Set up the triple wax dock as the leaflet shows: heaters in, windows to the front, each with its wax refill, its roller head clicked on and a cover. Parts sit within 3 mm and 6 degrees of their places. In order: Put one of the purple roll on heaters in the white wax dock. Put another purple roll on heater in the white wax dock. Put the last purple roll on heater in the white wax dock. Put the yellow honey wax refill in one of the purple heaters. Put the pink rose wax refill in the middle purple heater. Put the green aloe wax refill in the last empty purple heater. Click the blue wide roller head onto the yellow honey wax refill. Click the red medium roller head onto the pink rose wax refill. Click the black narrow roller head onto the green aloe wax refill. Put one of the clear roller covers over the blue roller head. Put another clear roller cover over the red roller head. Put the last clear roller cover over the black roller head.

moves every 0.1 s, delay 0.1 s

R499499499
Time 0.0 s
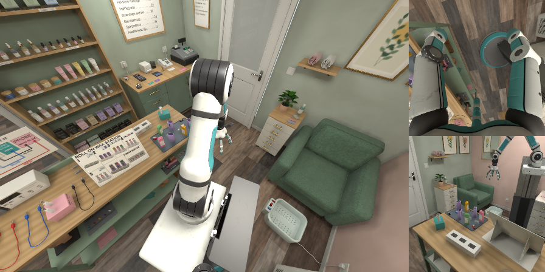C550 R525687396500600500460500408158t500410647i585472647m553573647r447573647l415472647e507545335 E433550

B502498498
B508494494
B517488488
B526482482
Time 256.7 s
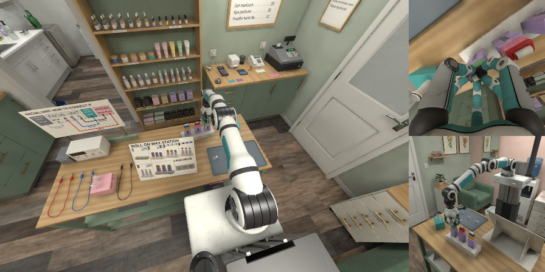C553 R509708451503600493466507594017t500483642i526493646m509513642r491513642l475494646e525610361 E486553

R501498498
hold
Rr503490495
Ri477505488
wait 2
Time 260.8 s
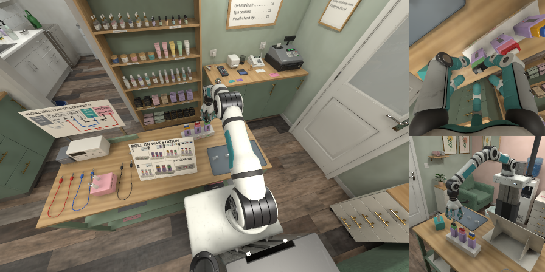C553 R510696445500600500466500594054t500465647i534489646m521528647r480528646l466489646e527586355 E486553

R512510457500498500500
R511515459500498500500
R511518461500497500500
R510520461499497500500
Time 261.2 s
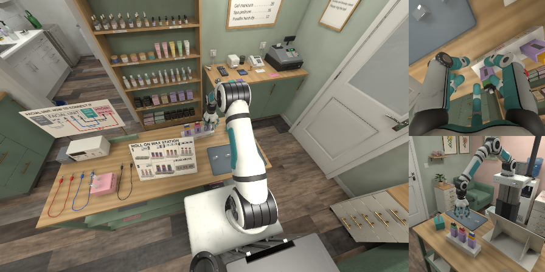C553 R515701427500600501464499593054t500465647i534489646m521528647r480528646l466489646e528573349 E486553

R509521460499497500500
R510522459500497500500
R511522459500497500500
R511522459500498500500
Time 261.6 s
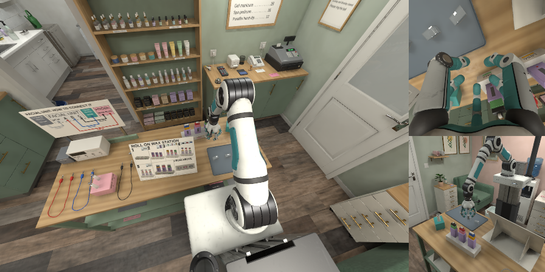C553 R519711410500600501460499592054t500465647i534489646m521528647r480528646l466489646e529568347 E486553

R510522460500498500500
R509524464500497500500
R508528467
R507530472499499500500
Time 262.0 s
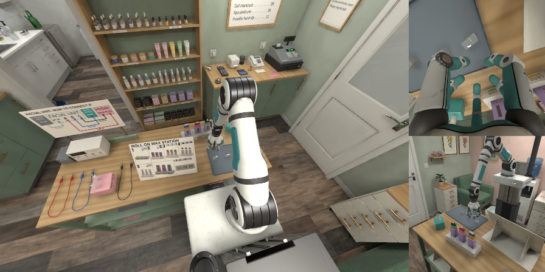C553 R523721394500600501456499590054t500465647i534489646m521528647r480528646l466489646e530568347 E486553

R506530477499499500500
R504525485
R503518491
R502508496
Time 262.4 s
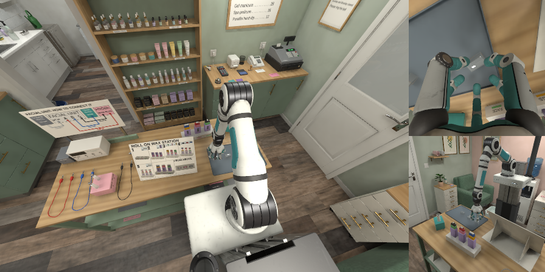C553 R525734384500600500455500589054t500465647i534489646m521528647r480528646l466489646e530575351 E486553

R502502498
hold
hold
R500501500
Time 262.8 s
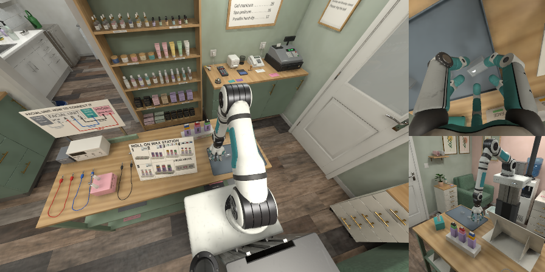C553 R525736383500600500455500589054t500465647i534489646m521528647r480528646l466489646e530577352 E486553

R499504500
R499508500
R500510500
R500512500
